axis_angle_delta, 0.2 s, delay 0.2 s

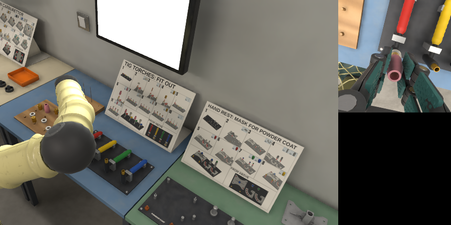R 564 -248 138, 0 0 -100, 0 -100 0, 21. Base. Camera 21 -1010 1026, 66 39 -64, 57 -81 10

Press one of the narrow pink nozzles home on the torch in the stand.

position: -0.1 0.0 -0.5; rotation: 0.90 0.43 0.08 0.1; gripper: 0.0
base: 0.0 0.0 0.0
